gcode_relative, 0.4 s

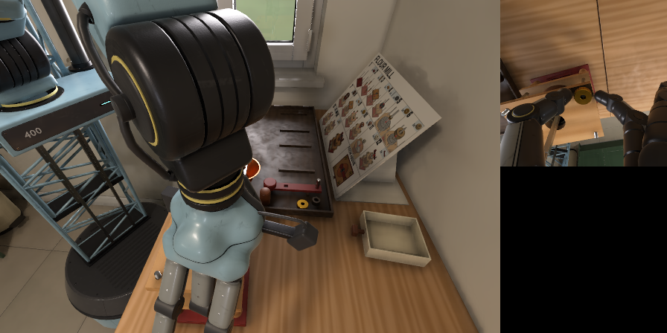R 787 -38 1022, 0 -1 -100, 25 -97 1, 37, tips 0 -31 176, 30 121 160, 0 29 178, -30 121 161. Camera 912 -141 1364, -46 60 -66, 81 59 -3

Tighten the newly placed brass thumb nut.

G91 G1 X-0.4 Y0.8 Z0.1 A0.2 B-0.1 C40.1 S36.9
M100 (ring) 0.0 1.0 -1.2
